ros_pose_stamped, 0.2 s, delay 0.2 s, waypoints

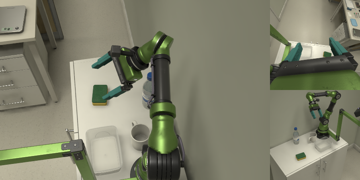R 189 131 1216, 6 77 -64, 94 18 30, 94. Camera -350 119 1939, 56 -9 -82, -17 -99 -1
pose: {position: {x: 0.1891, y: 0.1310, z: 1.2161}, orientation: {x: -0.526, y: -0.736, z: -0.365, w: 0.221}}
gripper: {position: 0.0940}

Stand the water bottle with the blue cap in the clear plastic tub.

pose: {position: {x: 0.2249, y: 0.1050, z: 1.1706}, orientation: {x: -0.678, y: -0.633, z: -0.326, w: 0.182}}
